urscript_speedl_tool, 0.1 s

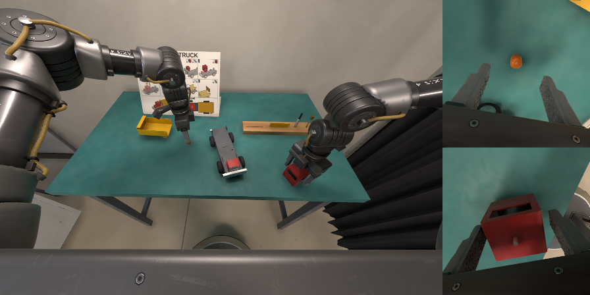R 277 481 261, 1 100 0, 44 -1 -90, 80. L -149 469 444, 1 100 0, -16 0 99, 64. Base. Head 0 52. Camera 533, 0 79 62, 100 0 0

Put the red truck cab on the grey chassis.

speedl(in_tool([-0.001, 0.000, 0.021, 0.00, 0.00, 0.00]), a=5) # right
rq_move(69) # right
speedl(in_tool([0.000, 0.000, 0.000, 0.00, 0.00, 0.00]), a=5) # left
rq_move(106) # left
set_base([0.000, 0.000, 0.00])
set_head([0.00, 0.00])
